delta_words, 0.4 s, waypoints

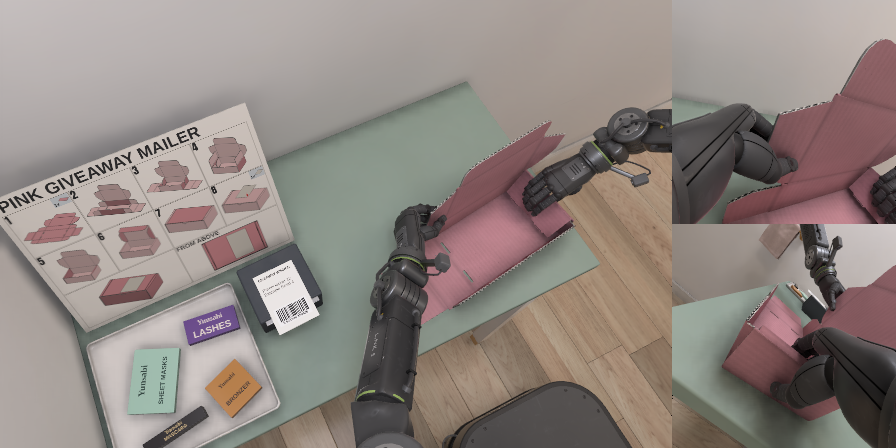R 410 928 460, -22 97 -13, -86 -26 -45, 24, tips 13 32 103, 17 68 105, 4 70 105, -10 70 102, -23 69 92. L 181 845 401, 75 45 49, 51 9 -85, 0, tips 12 -32 104, 17 -42 105, 4 -42 105, -11 -39 102, -24 -40 92. Base. Camera 1738, 0 91 41, 100 0 0

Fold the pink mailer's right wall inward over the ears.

R right 3 down 1 away 4 ccw 1 close 16t502531482i500482497m499493499r499495499l500499500 L right 2 down 3 away 1 tipaway 0t500474487i499517491m500504498r501504498l500500500 B500500500
